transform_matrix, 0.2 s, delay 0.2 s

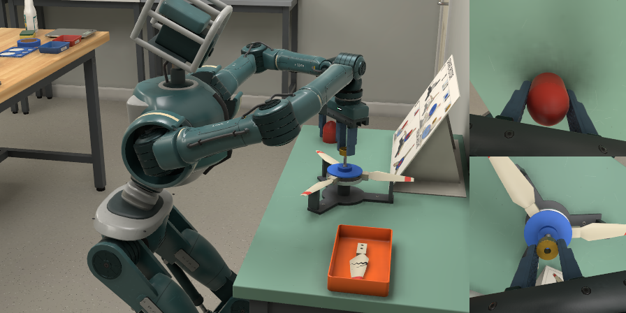R 462 -5 132, 0 0 -100, -66 75 0, 28. L 379 388 19, 1 0 -100, 87 -49 1, 49. Base. Camera 613 -1713 791, -23 90 -37, 97 24 -1
right matrix: -0.748 -0.664 0.004 0.462 -0.664 0.748 -0.003 -0.005 0.000 -0.005 -1.000 0.132; gripper: 0.028
left matrix: 0.487 0.873 0.006 0.379 0.873 -0.487 -0.003 0.388 0.001 0.006 -1.000 0.019; gripper: 0.049
base: 0.000 0.000 0.000

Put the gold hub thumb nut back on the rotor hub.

right matrix: -0.748 -0.664 -0.005 0.462 -0.664 0.748 0.001 -0.005 0.003 0.004 -1.000 0.118; gripper: 0.000
left matrix: 0.487 0.873 0.006 0.379 0.873 -0.487 -0.003 0.389 0.000 0.007 -1.000 0.019; gripper: 0.039
